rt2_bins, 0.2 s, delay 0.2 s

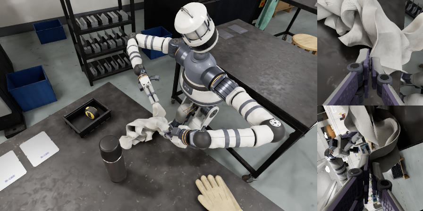R 321 18 940, 13 97 -19, -34 -14 -93, 2. L 382 218 929, 18 -74 -65, -83 -47 30, 2. Camera 704 621 1683, -38 -56 -74, -85 53 4

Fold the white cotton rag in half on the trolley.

0 128 126 132 127 132 128 255 124 129 133 113 151 136 255
